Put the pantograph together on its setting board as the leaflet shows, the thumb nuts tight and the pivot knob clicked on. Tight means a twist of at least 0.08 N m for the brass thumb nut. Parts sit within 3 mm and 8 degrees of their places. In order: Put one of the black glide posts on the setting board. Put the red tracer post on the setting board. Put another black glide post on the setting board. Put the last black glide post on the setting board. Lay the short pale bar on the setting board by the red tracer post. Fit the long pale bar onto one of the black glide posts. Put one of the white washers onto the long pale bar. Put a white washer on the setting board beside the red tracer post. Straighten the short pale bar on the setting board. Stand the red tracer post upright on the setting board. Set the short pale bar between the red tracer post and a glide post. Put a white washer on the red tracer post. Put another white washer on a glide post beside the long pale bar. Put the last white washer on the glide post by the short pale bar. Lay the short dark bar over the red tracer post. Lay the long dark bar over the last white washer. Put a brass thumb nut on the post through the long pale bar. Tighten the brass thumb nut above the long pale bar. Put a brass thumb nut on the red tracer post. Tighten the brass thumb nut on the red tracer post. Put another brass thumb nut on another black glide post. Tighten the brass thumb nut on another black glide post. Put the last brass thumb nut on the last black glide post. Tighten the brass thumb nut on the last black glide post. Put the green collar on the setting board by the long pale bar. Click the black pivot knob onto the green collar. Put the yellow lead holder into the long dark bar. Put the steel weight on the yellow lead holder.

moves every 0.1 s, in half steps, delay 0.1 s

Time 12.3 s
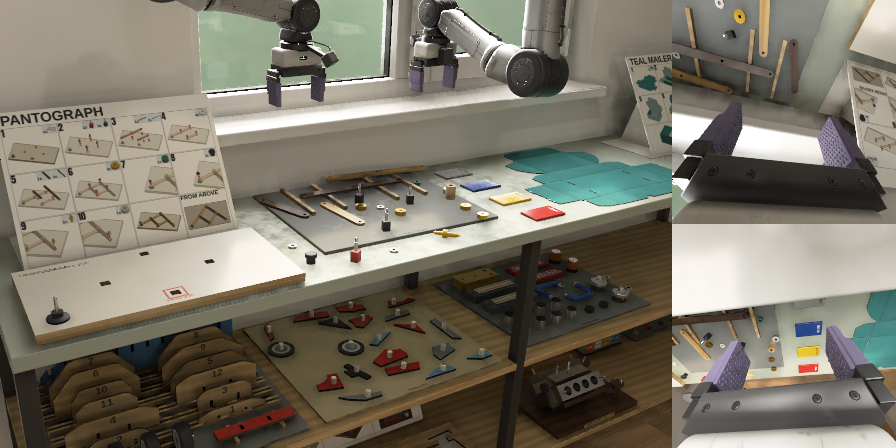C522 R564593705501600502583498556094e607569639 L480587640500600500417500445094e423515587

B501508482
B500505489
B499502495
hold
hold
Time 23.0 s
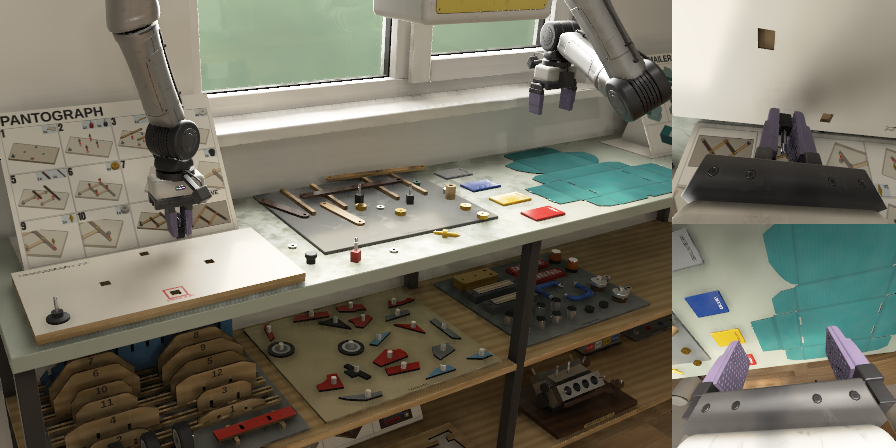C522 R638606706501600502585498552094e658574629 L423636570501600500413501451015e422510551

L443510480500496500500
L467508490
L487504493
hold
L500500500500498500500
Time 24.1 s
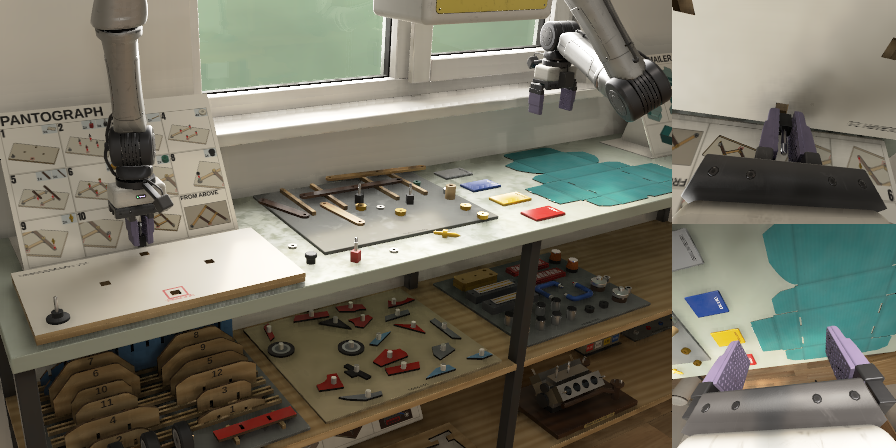C522 R638606707501600502585498552094e658574629 L412638566501600500414501448015e422511552

L510506495
L508506497
L506504497
L506502497
L502504500
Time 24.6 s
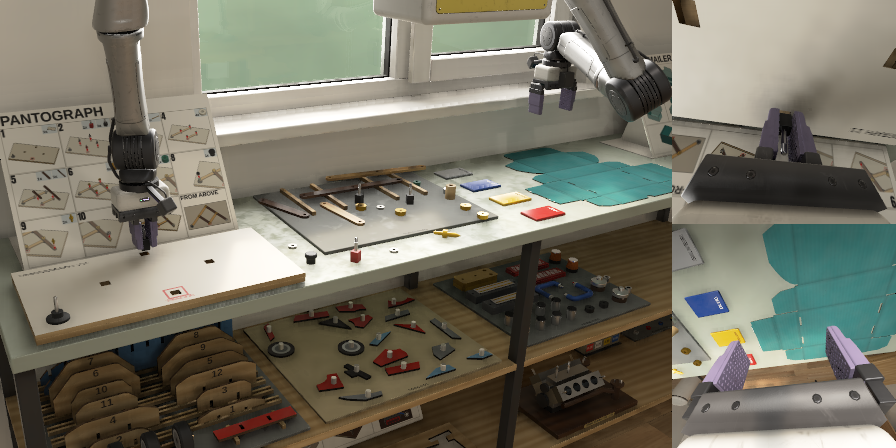C522 R638606707501600502585498552094e658574629 L414639565502600499414501448015e422512552

L498506502
L496508502498500500500
L496510502
L496510504
L496510504
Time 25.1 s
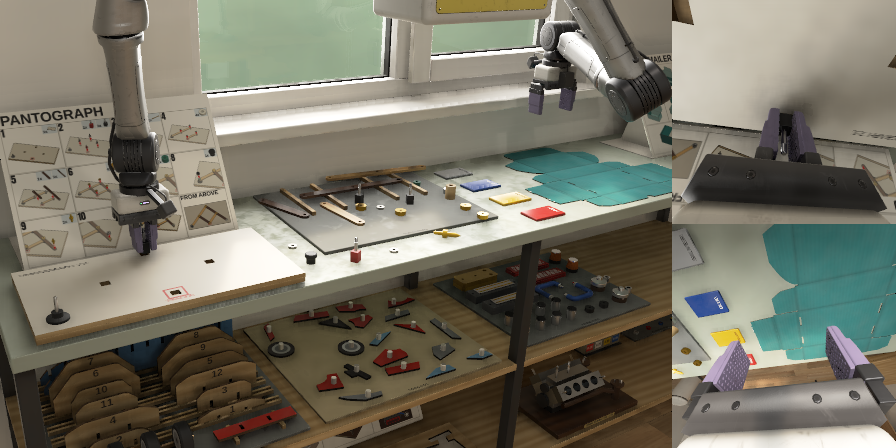C522 R638606707501600502585498552094e658574629 L414641566501600499414501449015e421514554

L496508502
L500506500
L502508498
L502510498
hold
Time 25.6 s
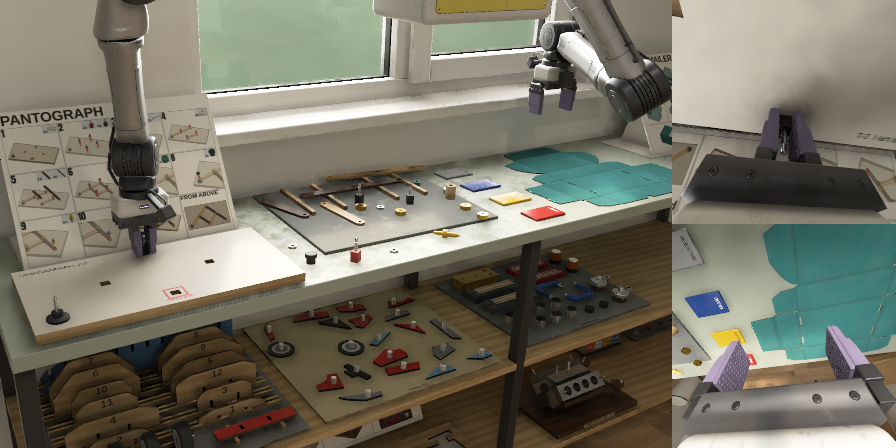C522 R638606707501600502585498552094e658574629 L413643566501600499414501448015e421516556

L502502498
hold
hold
L502500498500500500515
L502500498500500500511
hold
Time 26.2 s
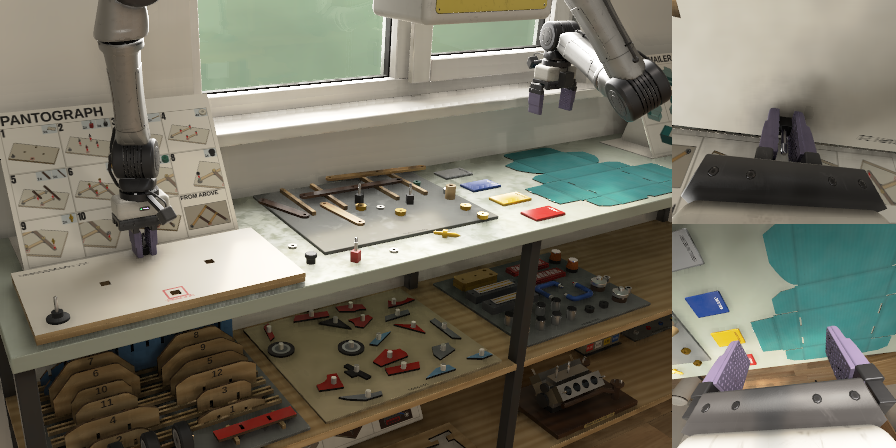C522 R638606707501600502585498552094e658574629 L413644566501600499414501448016e421516556

hold
L500498502
L500492502
L500484500
L498470500
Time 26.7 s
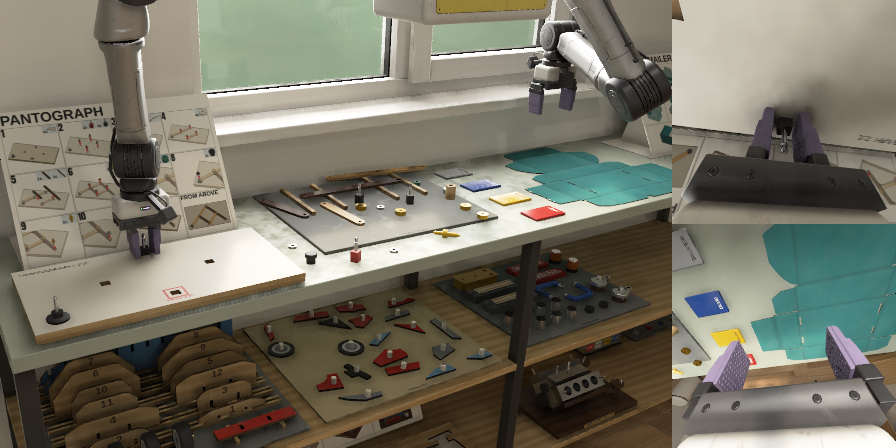C522 R638606707501600502585498552094e658574629 L414643566501600499414500448026e421515555

L500454500500502500500
L514444500500508500500
L534442502500516500503
L563454503500526500500
L585470505502538500500
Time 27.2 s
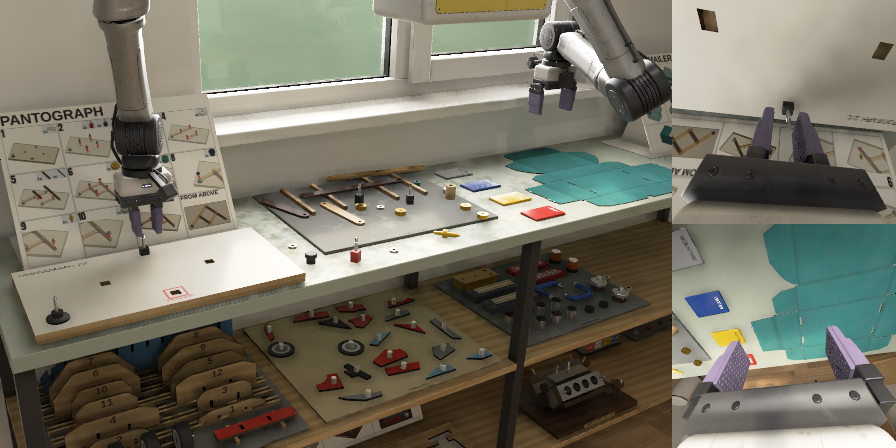C522 R638606707501600502585498552094e658574629 L418630566501600498410500456026e425503545

L607486506502548498500
L621496507500554498500
L624502509500556500500
L622502509502556500500
L621500507502558500500
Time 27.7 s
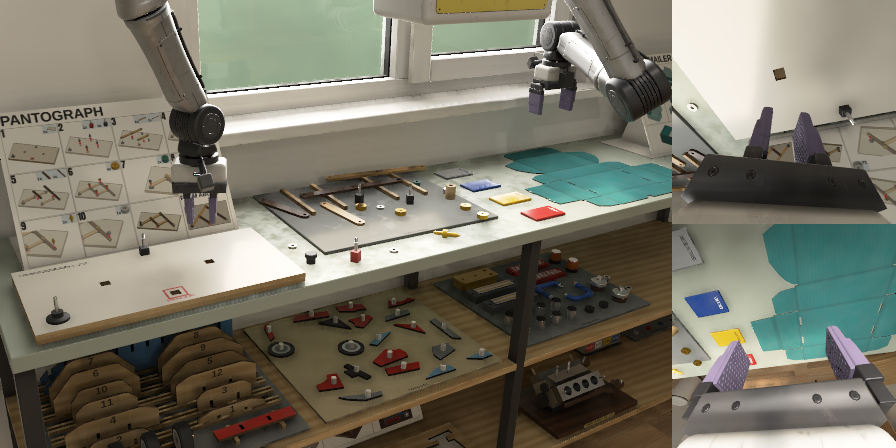C522 R638606707501600502585498552094e658574629 L448627568500600499400500499029e424506546

L621500505500558500500e491554527
L621500507500556500500
L626500508500556498500
L625502517502558500500e511598531
L623506517500556500500
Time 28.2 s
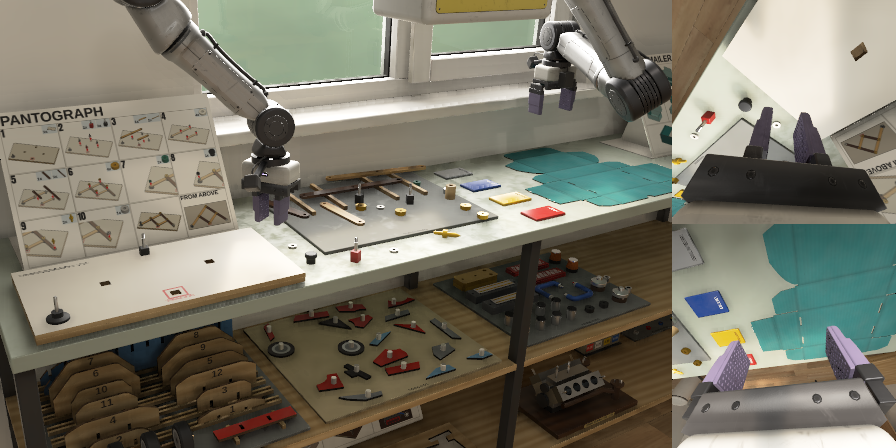C522 R638606706501600502585498552094e658574628 L480627570500600499413501549029e424526554

L618514511500554500500
L610524508500550500500
L593536506500542500500
L575542506500534498500
L551534503500524498500
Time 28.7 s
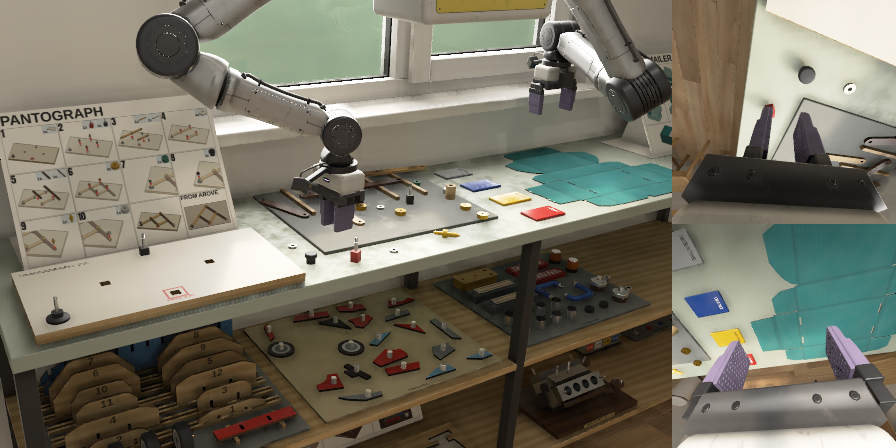C522 R638606707501600502585498552094e658574628 L508633572499600500443500582029e435554565

L530522501500514500500
L512510499500506500500
hold
L498500500
hold
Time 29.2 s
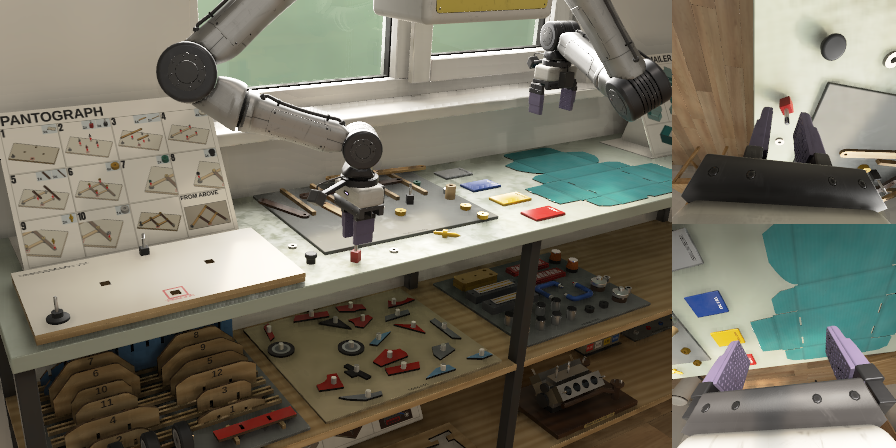C522 R638606707501600502585498552094e658574628 L514637572500600500451500587029e438559567

hold
L500500500500494500500
L498500500500484500500
L498502500500470500500
L498502502500458500500
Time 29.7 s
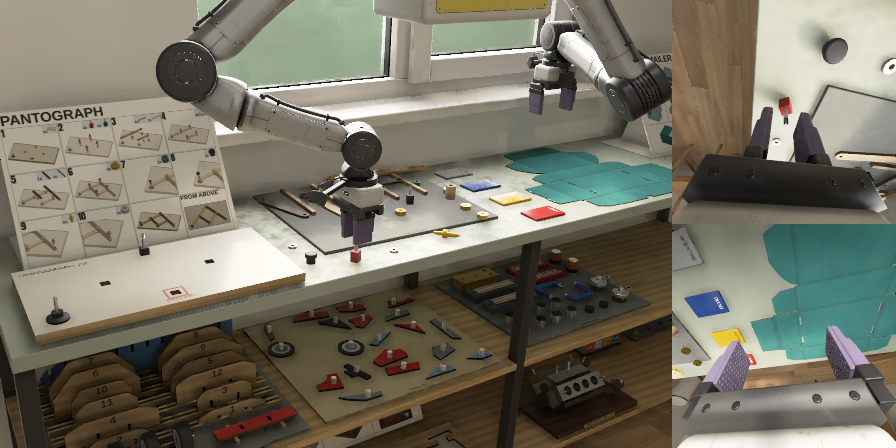C522 R638606707501600502585498552094e658574628 L514637573500600500441500581029e438558565

L500504502498450500500
L500504502498450500500
L498512502500456500500
L500522500500466500500
L500534500500480500500
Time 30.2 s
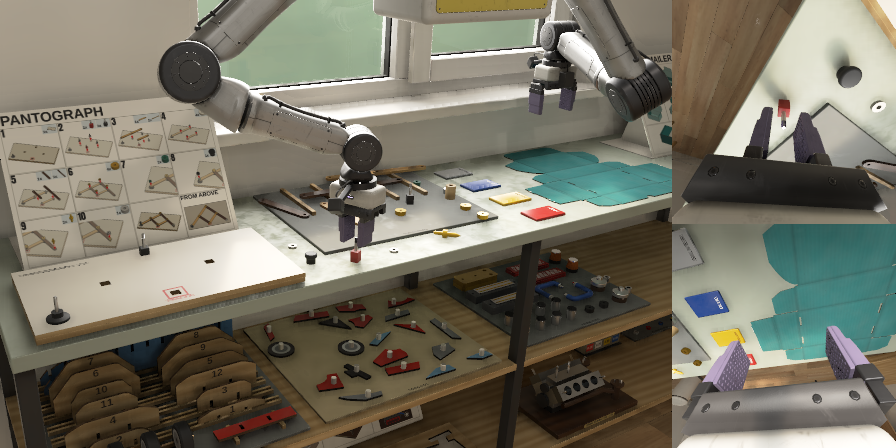C522 R638606707501600502585498552094e658574628 L513640573500600499414501551029e440558560

L502538502
L502530500
L502518500500500500471e503510510
hold
hold
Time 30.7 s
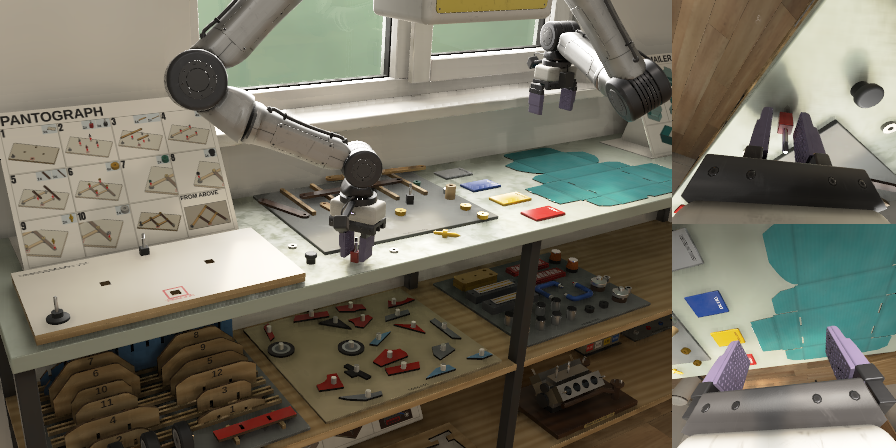C522 R638606707501600502585498552094e658574628 L514646573500600499412501548029e442561562

hold
hold
hold
hold
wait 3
L496492498500504500500
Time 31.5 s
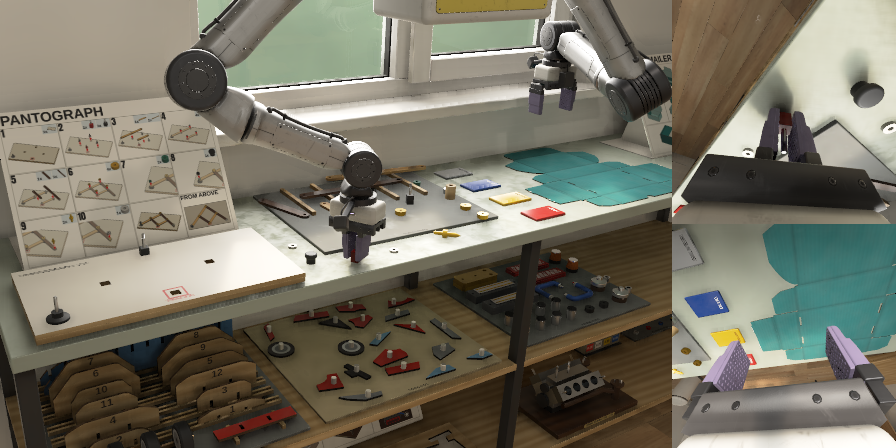C522 R638606707501600502585498552094e658574629 L514646573500600499412501548015e442561562

L489484495500508500500
L474470487500518500500
L457462477500532500500
L435462461500550500500
L420468452500564500500
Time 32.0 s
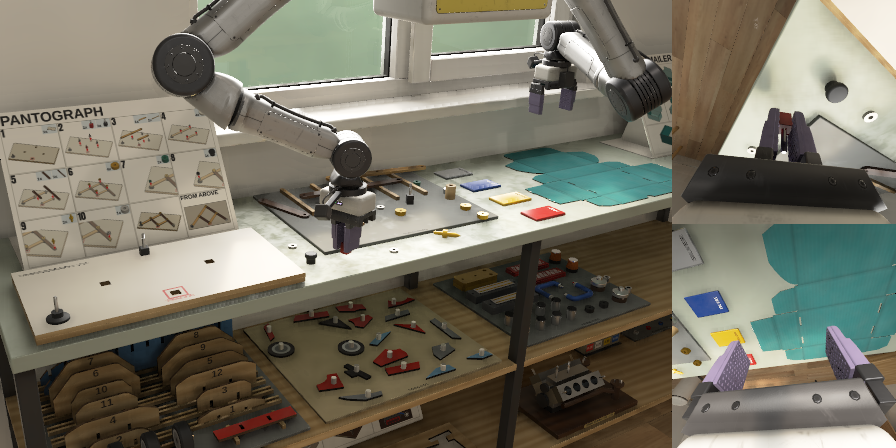C522 R638606707501600502585498552094e658574629 L505639568500600499426501567015e435551559

L410476445500572500500
L403486442500576500500
L397494441500578500500e476404460
L395496441500578500500e484410462
L395498439500578500500
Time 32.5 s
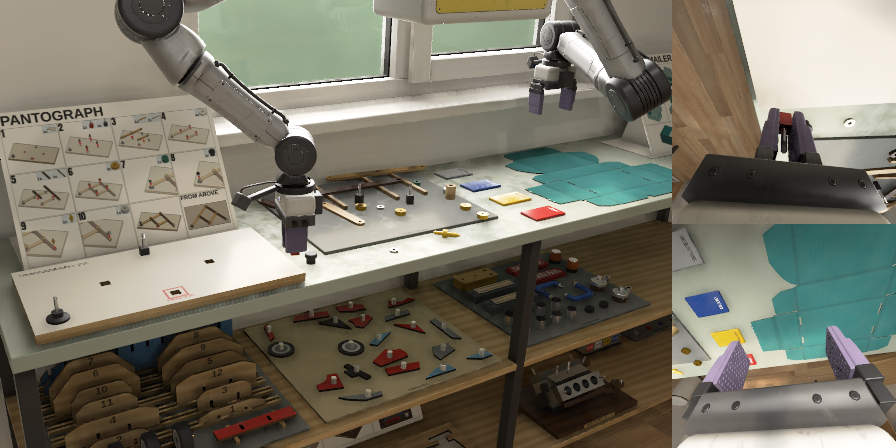C522 R638606707501600502585498552094e658574629 L480635553499600499486501599015e426526551

L395502441500578500500
L399504441500580500500
L403504440500580500500
L403504442500578500500
L405504444500574502500
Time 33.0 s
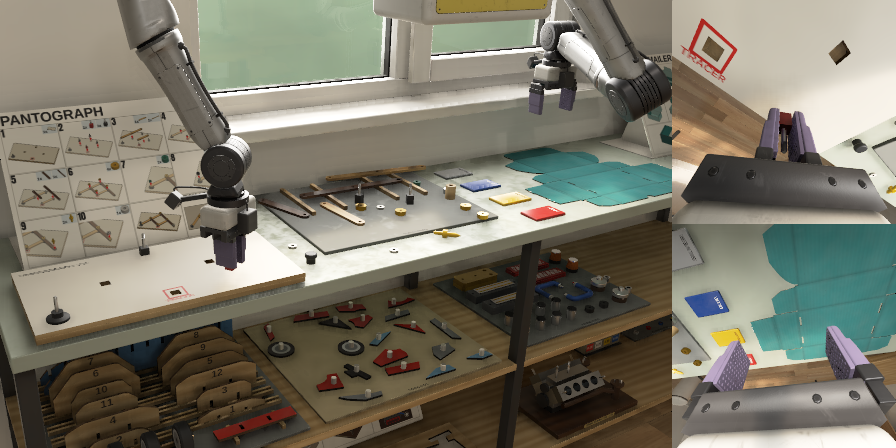C522 R638606706501600502585498552094e658574629 L453636537500600500555500584015e425513547

L416506449500566502500
L431508455500556500500
L452510469498538500500
L472510481498522500500
L487506493500510500500
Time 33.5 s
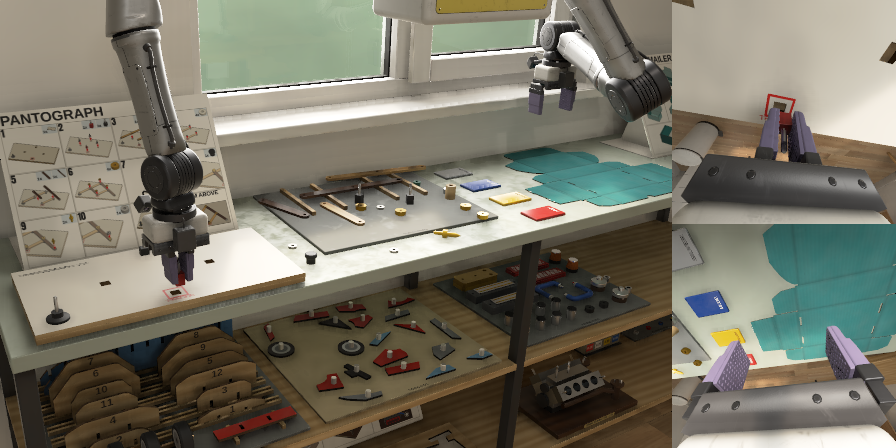C522 R638606707501600502585498552094e658574629 L437638526499600500585501552015e425513547

hold
hold
hold
L500502502
L498504504502500502500
L497508506
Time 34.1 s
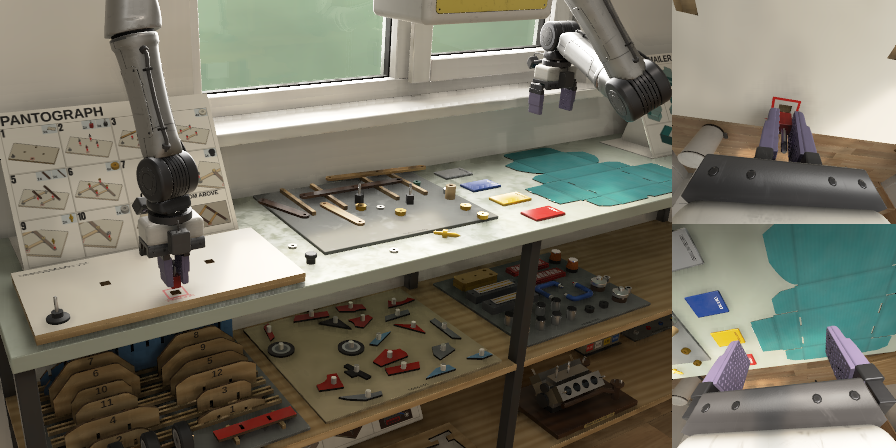C522 R638606707501600502585498552094e658574629 L436639527499600500586501552015e425514547

L496508504502500500500
L500510502
L502510498
L504512498
L502510496
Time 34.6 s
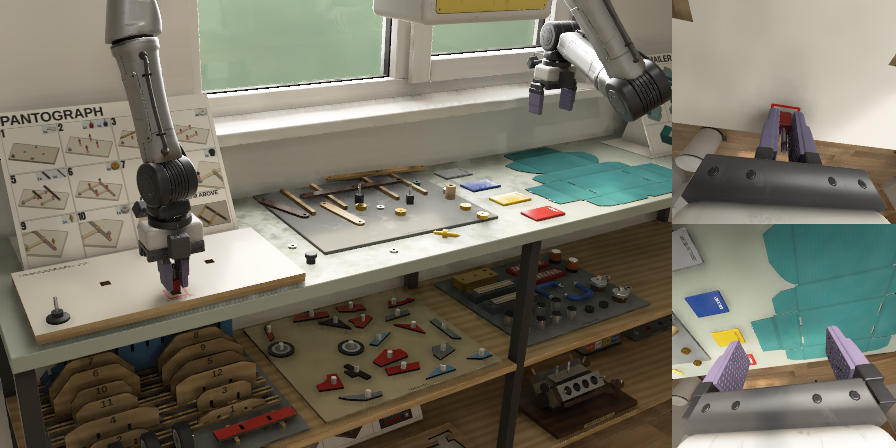C522 R638606707501600502585498552094e658574629 L436641527499600501586500552015e425516548

L500508498
L500508502
L500510502
hold
hold
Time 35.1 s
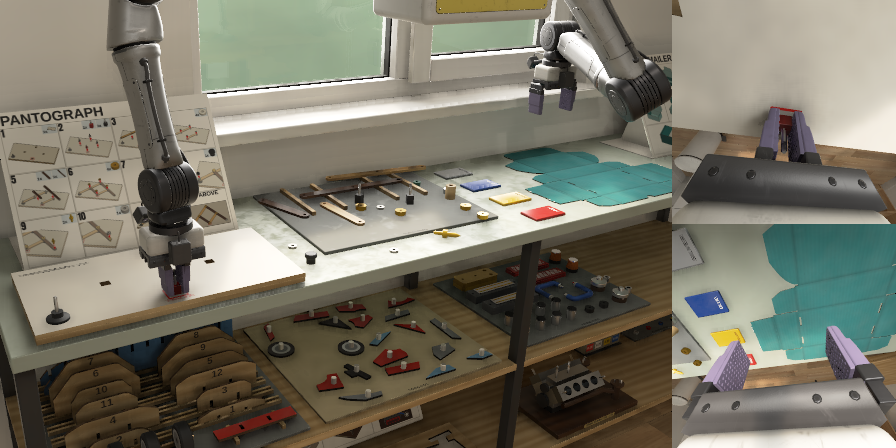C522 R638606707501600502585498552094e658574629 L436643527499600501586500552015e425518548

L500500500
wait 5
L500500500500500500514
L500500500500500500511
hold
hold
hold
hold
L500498500
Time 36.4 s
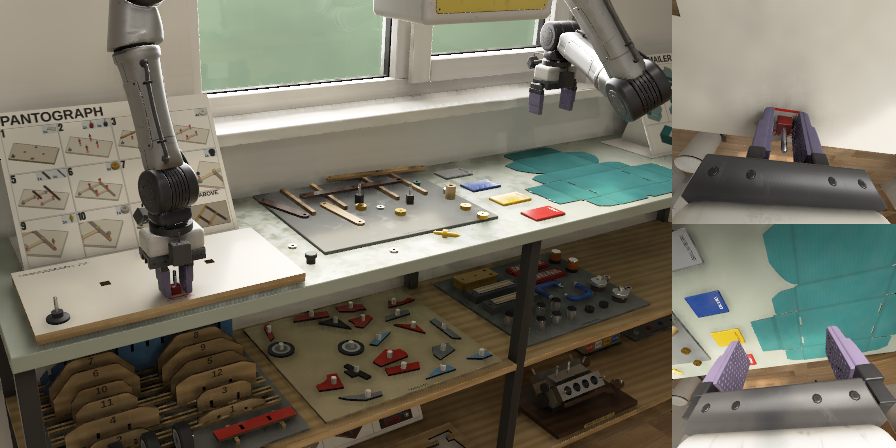C522 R638606707501600502585498552094e658574629 L436643527499600501586500552026e425518548

L500492500
L500480500
L500462500
L505450506500496500500
L512444517500490500500
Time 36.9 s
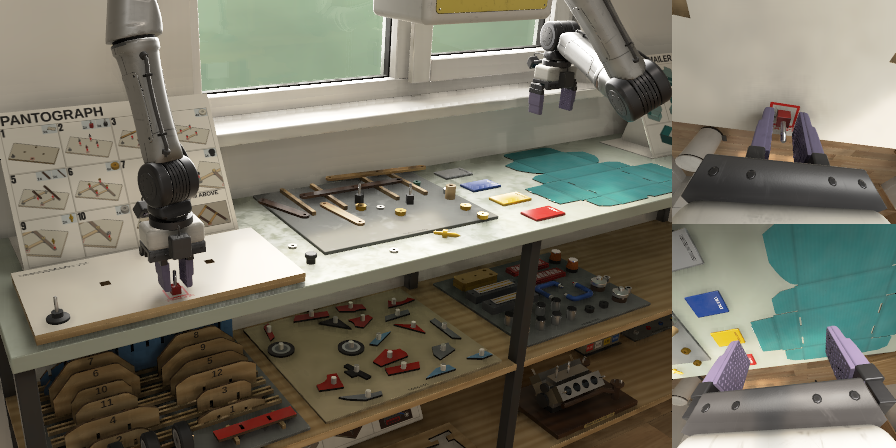C522 R638606707501600502585498552094e658574629 L436638527499600501586500552026e425511546

L526448535500482500503
L541458560500472500500
L553472579502464500500
L561484594502456500500
L565494602500450500500
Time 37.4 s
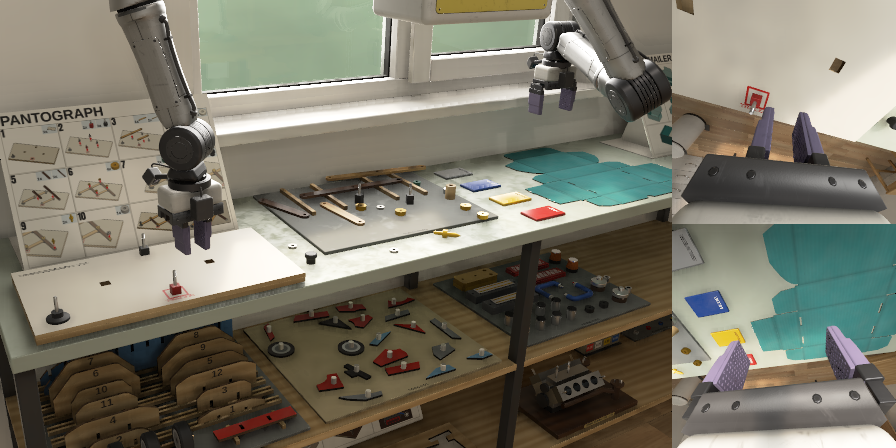C522 R638606707501600502585498552094e658574629 L446627541498600501571500570029e426501544

L570500607500446498500
L572502607500446498500
L572502607500448500500
L572502609500448500500
L572502609500446498500
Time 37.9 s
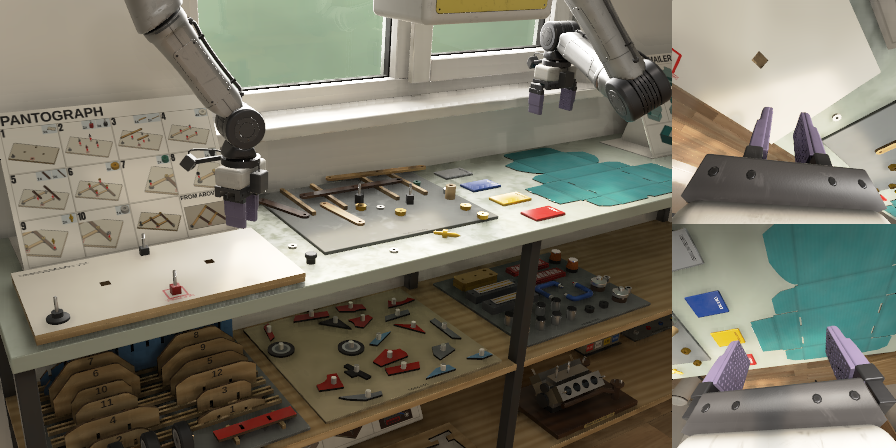C522 R638606706501600502585498552094e658574629 L465626569498600500531501595029e424514549

L572502609500446498500
L574500607500448500500
L576500604500448500500
L574500605500448500500
L572500607500448500500
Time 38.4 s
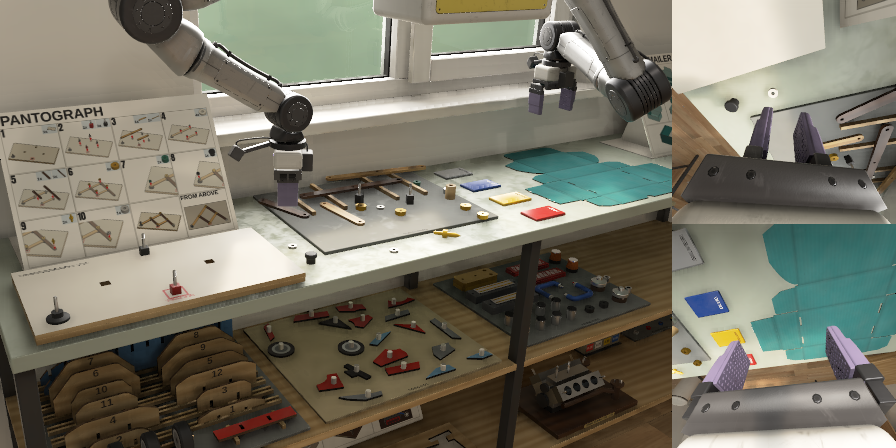C522 R638606707501600502585498552094e658574629 L484627597499600499483501599029e426539561

L572500609502448500500
L572502607502448500500
L569502601500448500500
L569504599500448500500
L567514599500450500500
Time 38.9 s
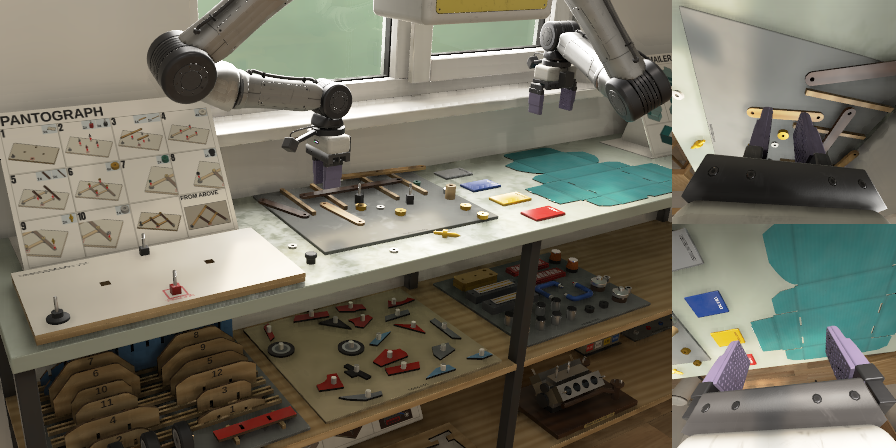C522 R638606707501600502585498552094e658574629 L502627625500600499439501580029e439564580

L563524594500454500500e570572571
L553528579500460500500e563554560
L541528560502468500500
L526524537502480500500
L516518520500490500500
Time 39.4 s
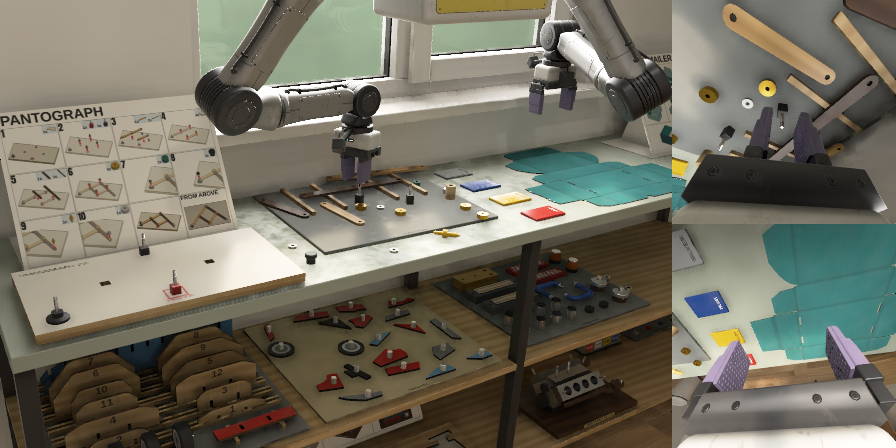C522 R638605707501600502585498552094e658574629 L516633646500600499415501553029e455578593

L507510509500496500500
hold
hold
hold
hold
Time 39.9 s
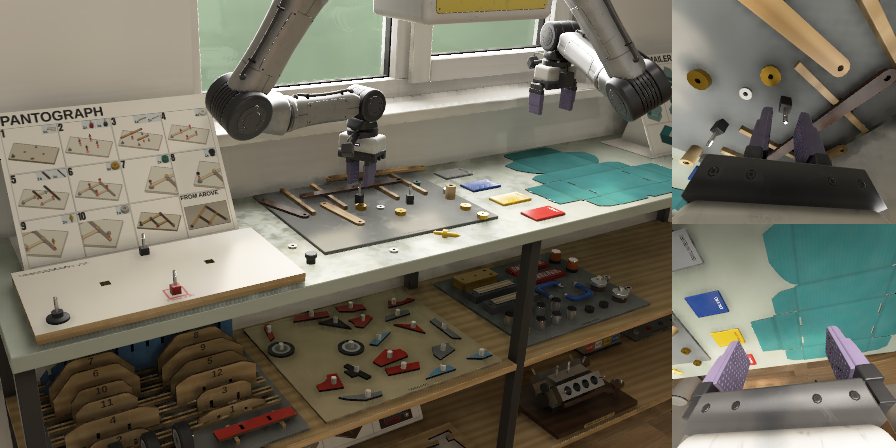C522 R638606707501600502585498552094e658574628 L517635648500600499413501550029e456579594

L498504500
L496512500500502500500
L496524500
L498532500502504498500
L500534500
